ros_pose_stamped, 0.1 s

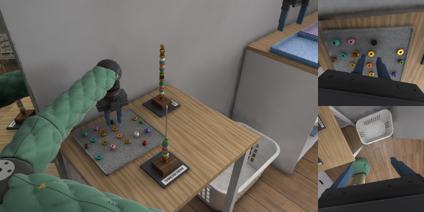R 594 -441 363, 0 0 -100, 0 -100 0, 110. L 836 185 51, -1 0 -100, -21 -98 0, 32. Base. Camera 106 528 712, 64 -49 -60, -60 -80 1
right_pose: {position: {x: 0.5943, y: -0.4406, z: 0.3629}, orientation: {x: -1.000, y: 0.001, z: 0.001, w: 0.001}}
right_gripper: {position: 0.1100}
left_pose: {position: {x: 0.8360, y: 0.1845, z: 0.0511}, orientation: {x: 0.994, y: -0.105, z: -0.003, w: 0.001}}
left_gripper: {position: 0.0319}
base: {forward: 0.0000, left: 0.0000, turn_left: 0.000}

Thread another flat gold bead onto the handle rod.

right_pose: {position: {x: 0.5945, y: -0.4407, z: 0.3628}, orientation: {x: -1.000, y: 0.001, z: 0.001, w: 0.001}}
left_pose: {position: {x: 0.8363, y: 0.1843, z: 0.0508}, orientation: {x: 0.994, y: -0.105, z: -0.002, w: 0.001}}
left_gripper: {position: 0.0289}
